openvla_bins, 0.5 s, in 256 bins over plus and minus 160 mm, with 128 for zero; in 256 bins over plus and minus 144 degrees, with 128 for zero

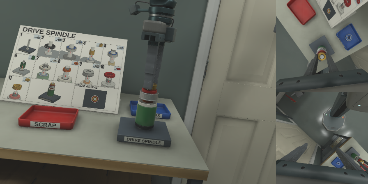R 476 -193 683, -13 96 26, -80 5 -60, 128. L 37 -25 614, -13 96 26, 38 -19 90, 34. Base. Camera 1173, 13 -96 -26

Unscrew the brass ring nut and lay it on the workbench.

128 128 128 128 128 128 255 127 128 128 133 94 119 48 128 128 128
